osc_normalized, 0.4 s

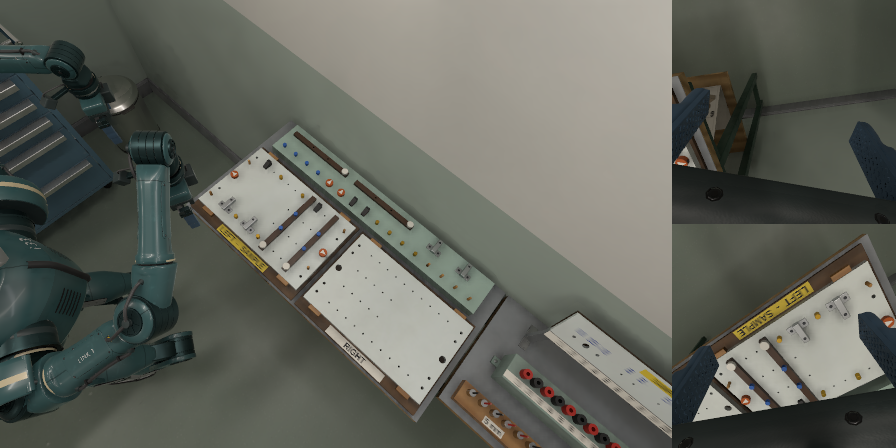R 451 17 261, 0 0 -100, 0 100 0, 110. L 339 362 195, 0 0 -100, 0 100 0, 110. Base. Camera 528 -450 1047, 25 32 -91, 89 -44 9

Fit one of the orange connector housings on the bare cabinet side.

[0.000, 0.000, 0.000, 0.000, 0.000, 0.000, -1.00, 0.000, 0.000, 0.000, 0.000, 0.000, 0.000, -1.00, 0.492, -0.370, 0.369]
